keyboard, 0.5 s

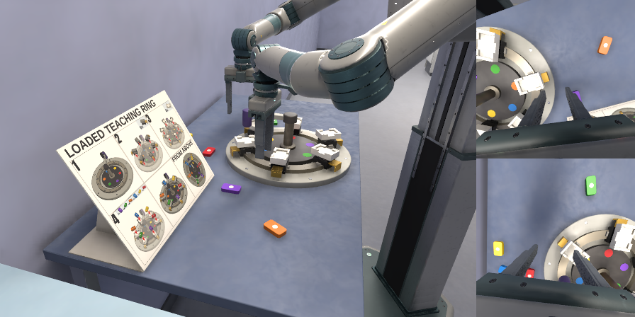R 23 432 1214, 1 100 0, 97 -1 -26, 92. L 79 430 879, 1 100 0, -43 0 -90, 50. Base. Camera 546, 1 46 89, 100 -1 0

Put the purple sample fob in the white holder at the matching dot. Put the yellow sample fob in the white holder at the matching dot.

R> a129 f17 s7 q1 L> a63 f60 s22 q6 x2
